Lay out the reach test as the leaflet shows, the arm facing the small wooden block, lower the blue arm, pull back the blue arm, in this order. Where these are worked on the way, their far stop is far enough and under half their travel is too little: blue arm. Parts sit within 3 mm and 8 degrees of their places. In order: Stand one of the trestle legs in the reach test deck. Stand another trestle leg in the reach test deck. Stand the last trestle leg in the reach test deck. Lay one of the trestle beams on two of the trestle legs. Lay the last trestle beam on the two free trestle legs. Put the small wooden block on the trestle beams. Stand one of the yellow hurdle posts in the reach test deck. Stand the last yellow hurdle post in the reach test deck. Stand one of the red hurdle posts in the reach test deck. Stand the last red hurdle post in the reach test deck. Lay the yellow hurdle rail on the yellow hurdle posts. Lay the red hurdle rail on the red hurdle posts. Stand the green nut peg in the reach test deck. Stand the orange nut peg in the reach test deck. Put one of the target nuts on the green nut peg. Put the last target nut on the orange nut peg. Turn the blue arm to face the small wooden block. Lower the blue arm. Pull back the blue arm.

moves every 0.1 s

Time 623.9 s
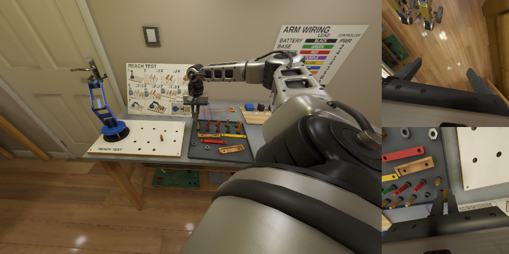C539 R501592387501600500400501505010e561524345 L408528204500600500434500425110e420499138 E452540

R447495485
R448496486
R451496487
R453498487
R456502486
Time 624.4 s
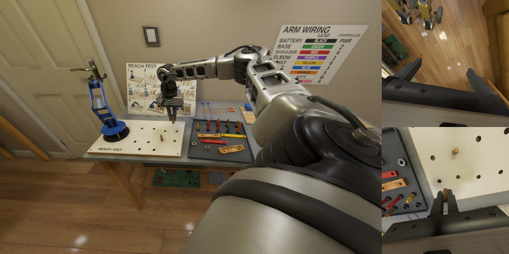C539 R474591379501600500400501505010e540521350 L408528204500600500434500425110e420499138 E452540

R465506489
R475509492
R487511496
R497512499
R501509501
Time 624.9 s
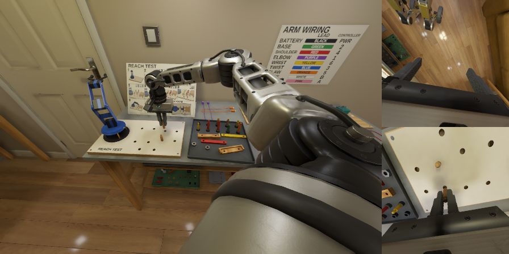C539 R465596376500600500400500505010e530523350 L408528204500600500434500425110e420499138 E452540

R501507501
R500505500
R500503500
R500502501
R500502501
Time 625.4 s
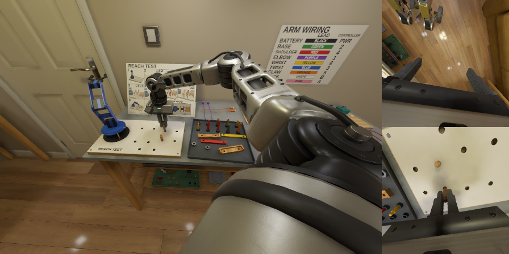C539 R465598377500600500400500505010e529524350 L408528204500600500434500425110e420499138 E452540

R500501500
hold
hold
R501503500e498497500
R502507500
R501508500
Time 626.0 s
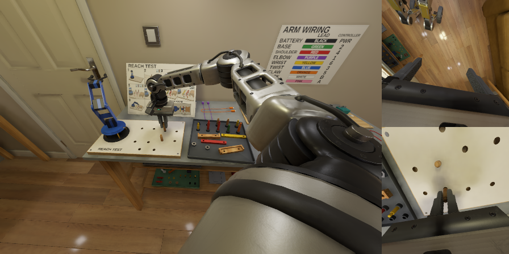C539 R465600377500600500400500505010e529524350 L408528204500600500434500425110e420499138 E452540

R500510500
R500511500
R501512500
R500507500
hold
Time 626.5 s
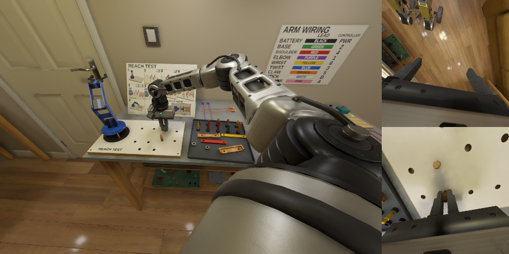C539 R465604377500600500400500505010e528526351 L408528204500600500434500425110e420499138 E452540

hold
R501503500500500500522
hold
hold
hold
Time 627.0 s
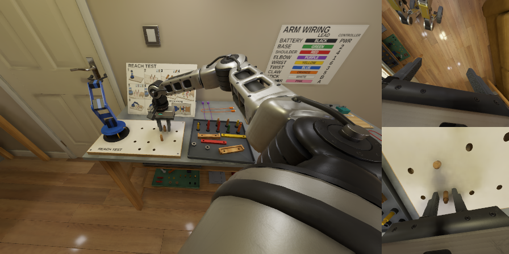C539 R466605376500600500400500505032e528526350 L408528204500600500434500425110e420499138 E452540

R499497500
R499488501
R499476502
R500466500
R503461499
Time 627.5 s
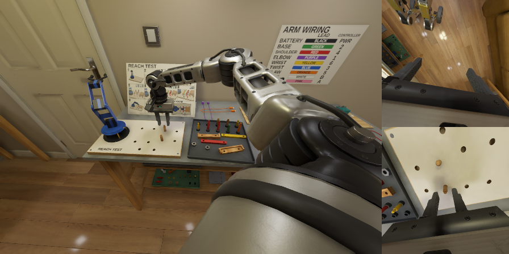C539 R465594377500600500400500505032e530523350 L408528204500600500434500425110e420499138 E452540

R517466502
R533475506
R545487509
R550495510
R552501511
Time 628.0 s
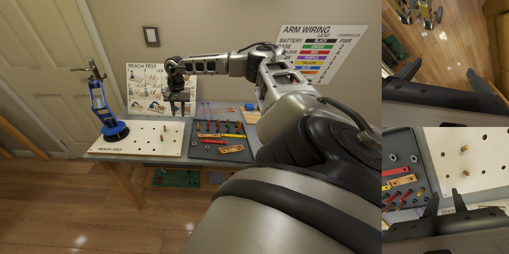C539 R486584381500600500400500505032e548520349 L408528204500600500434500425110e420499138 E452540

R552503511
R553505511
R552507511
R552510511
R552511511
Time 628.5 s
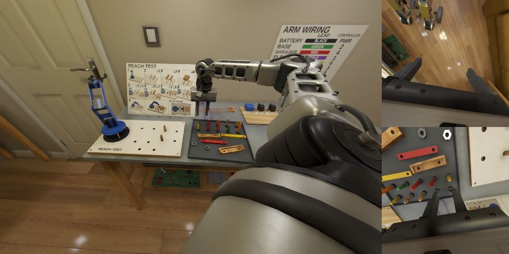C539 R515588387500600500400500505032e569526342 L408528204500600500434500425110e420499138 E452540

R549510511
R544509510
R535509508
R526510506
R514508503
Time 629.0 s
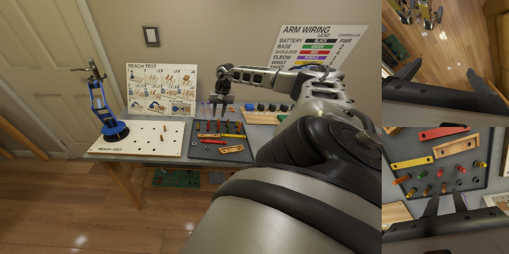C539 R535593391500600500400500505032e579530335 L408528204500600500434500425110e420499138 E452540

R505506501
hold
R500501500
hold
hold
R500512501
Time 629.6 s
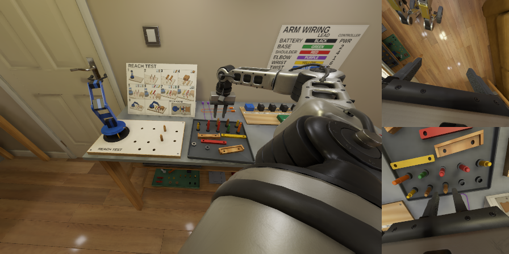C539 R535595392500600500400500505032e579530335 L408528204500600500434500425110e420499138 E452540

R501524502
R501524501
R501517500
hold
R500502500
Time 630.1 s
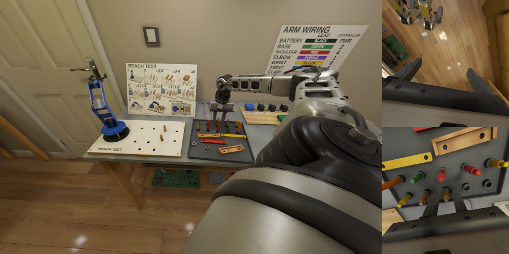C539 R536604392500600500400500505032e578531336 L408528204500600500434500425110e420499138 E452540

hold
R500500500500500500468
hold
hold
hold
hold
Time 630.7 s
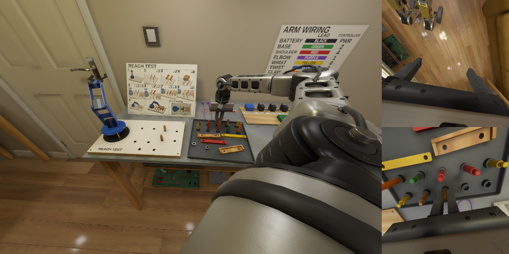C539 R536604392500600500400500505010e578531336 L408528204500600500434500425110e420499138 E452540

R500500499
hold
R500500500
hold
R500498500
R500494499
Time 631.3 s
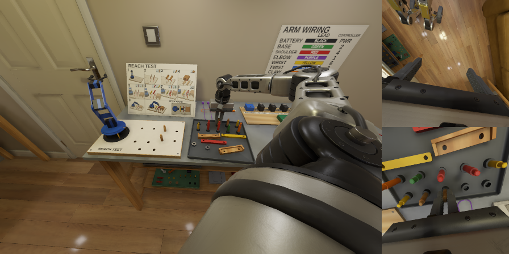C539 R536604392500600500400500505010e578531336 L408528204500600500434500425110e420499138 E452540

R499487499
R499480498
R497471497
R493464496
R481465491
